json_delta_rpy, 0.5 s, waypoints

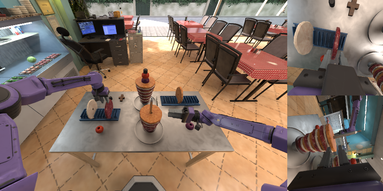R 468 -161 235, 17 99 -3, 7 2 100, 23. L 602 282 195, 8 0 -100, 1 -100 0, 29. Base. Head 0 45. Camera 132 0 718, 71 0 -70, 0 -100 0

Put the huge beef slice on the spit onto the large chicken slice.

{"right": {"position": {"x": 83.4, "y": -22.3, "z": -22.2}, "rotation": {"roll": -9.8, "pitch": 32.5, "yaw": -28.1}}, "left": {"position": {"x": 0.2, "y": 0.2, "z": 0.4}}}
